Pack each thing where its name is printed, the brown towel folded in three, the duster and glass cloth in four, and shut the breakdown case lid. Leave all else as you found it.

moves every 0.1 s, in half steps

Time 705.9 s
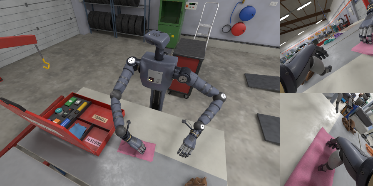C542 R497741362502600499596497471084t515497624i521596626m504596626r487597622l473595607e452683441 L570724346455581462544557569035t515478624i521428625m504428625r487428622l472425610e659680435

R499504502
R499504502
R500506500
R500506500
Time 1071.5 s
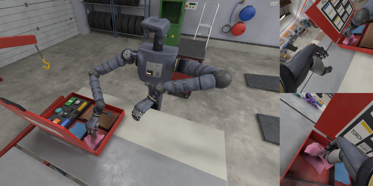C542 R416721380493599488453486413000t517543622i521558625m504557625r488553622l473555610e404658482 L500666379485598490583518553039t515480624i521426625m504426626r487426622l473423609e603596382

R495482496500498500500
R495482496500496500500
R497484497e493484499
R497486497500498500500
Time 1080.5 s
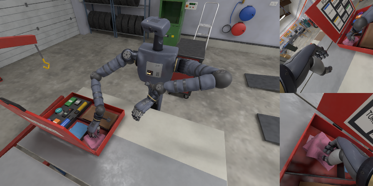C542 R415738385500600500443500418015t515532624i521562626m504562626r488562622l473561609e407663479 L500666379485598490583518553039t515480624i521426625m504426626r487426622l473423609e603596382

R500490500t500493500i500506500m500506500r500507500l500509500
R500490500m500503500l499507500
R498488499t501495500i500505500m500505500r500505500l500507500
R498488496500502500500t500497500l500504500
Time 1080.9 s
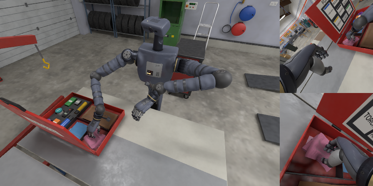C542 R415736385500600500443500418026t515526624i521567626m504568625r487568622l473570609e407662479 L500666379485598490583518553039t515480624i521426625m504426626r487426622l473423609e603596382

R497488495500504500500t500495500i500505500m500505500r500505500l500505500
R498490493500506500500
R498490493500506500500t500495500i500505500m500505500r500505500l500505500
R496492492500506500500
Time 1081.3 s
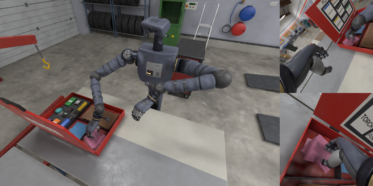C542 R414733383500600500440500420038t515520624i521573626m504574625r487574622l473576609e407662478 L500666379485598490583518553039t515480624i521426625m504426626r487426622l473423609e603596382

R496492492500504500500t500496500i500504500m500504500r500504500l500504500
R497492495500504500500
R497494497
R498498499500502500500
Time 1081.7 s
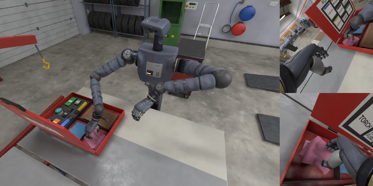C542 R414732382500600500438500422045t515517624i521577626m504577625r487578622l472580609e407662477 L500666379485598490583518553039t515480624i521426625m504426626r487426622l473423609e603596382

hold
hold
R502502501500502500500i500499500m500499500r500499500l500499500
R504506501499506502500t500502500r500498500l500498500
R506510502499510502500t500501500i500498500m500498500
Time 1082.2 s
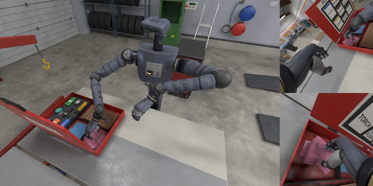C542 R414733382500600499435499424044t515517624i521576626m504577625r487577622l472578609e408662476 L500666379485598490583518553039t515480624i521426625m504426626r487426622l473423609e603596382

R505512504499510502500i500499500m500499500
R505512504500510500500t501505500i500497500m500498500r500499500l500499500
R503512503500508500500t501500500i500499500m500499500
R502512501t500500501
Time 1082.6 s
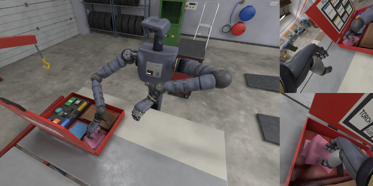C542 R415735383499600499430499428040t515520624i521574626m504575625r487576622l472577609e409665476 L500666379485598490583518553039t515480624i521426625m504426626r487426622l473423609e603596382

R502512501t500499500
R502510501
R500510500
R500510500
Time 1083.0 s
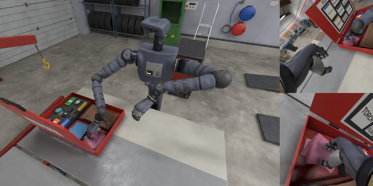C542 R415738383499600499430499428041t515519624i521575626m504575625r487575622l472577609e410666475 L500666379485598490583518553039t515480624i521426625m504426626r487426622l473423609e603596382

R500508500
hold
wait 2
R502500501
R500502500
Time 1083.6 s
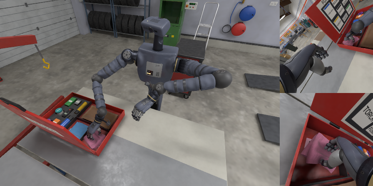C542 R415739383499600499430499428041t515519624i521575626m504575625r487575622l472577609e410666475 L500666379485598490583518553039t515480624i521426625m504426626r487426622l473423609e603596382

R500504500
hold
R500502500
R500502500
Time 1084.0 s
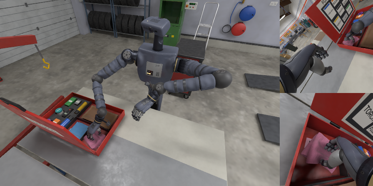C542 R415739383499600499430499428041t515519624i521575626m504575625r487575622l472577609e410667475 L500666379485598490583518553039t515480624i521426625m504426626r487426622l473423609e603596382

R500502500
R500502500
R500502500
hold
hold
R500502500t499499500
R500504500
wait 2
Ri500501500m500501500l500501500
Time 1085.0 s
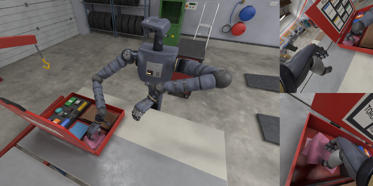C542 R415740382499600499430499428041t515519624i521575626m504575625r487575622l472577609e411667475 L500666379485598490583518553039t515480624i521426625m504426626r487426622l473423609e603596382

R500504500500496500500t500499501
R500504500500492500500t500498501i500502500m501502500r500501500
R500504500500490500500
R500506500500490500500t500496500i500502500r500502500l500501500
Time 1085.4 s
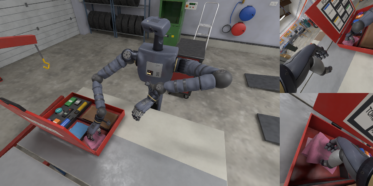C542 R415740382499600499434499425043t515519625i521576626m505576625r487576622l472578609e410666475 L500666379485598490583518553039t515480624i521426625m504426626r487426622l473423609e603596382

R500506500500490500500i500501500m500501500
R500504500500488500500t500495500i500501500l500501500
R499504502502488501500t500496500l500501500
R499504502500490503500t500496500i500502500r500501500l500501500
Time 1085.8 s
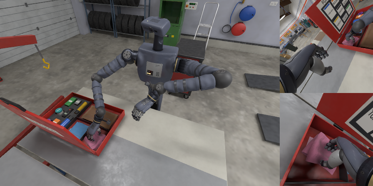C542 R415740382499600499441499419046t516516625i521577626m504577625r487577622l472579609e409665476 L500666379485598490583518553039t515480624i521426625m504426626r487426622l473423609e603597382

R499504502499490502500m500501500l500501500
R500506500500490500500t499496500r500501500l500501500
R500506500500490500500r500501500l500501500
R500506500500488500500t499496500m500502500r500501500l500502500
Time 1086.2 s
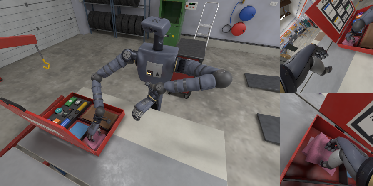C542 R415740381499600499447498415049t516514624i521579625m504578625r487579622l472580609e409665477 L500666379485598490583518553039t515480624i521426625m504426626r487426622l473423609e603596382

R499506502500488500500t499497500r500501500
R497504500500490500500t498496500i500501500r500502500
R497506500500490500500t498497500
R499506502500490500500t498497500i500502500m499502500l500501500
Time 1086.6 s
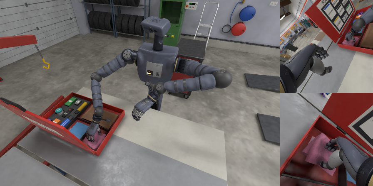C542 R415740381500600499453499412052t515512624i521579625m504579625r487580622l472582609e408664477 L500666379485598490583518553039t515480624i521426625m504426626r487426622l473423609e603596382

R499506502500490500500i500502500
R499504502500490500500i500503500m499503500r500501500l500501500
R497504500500490503500
R497506500499492502500i500501500m500502500
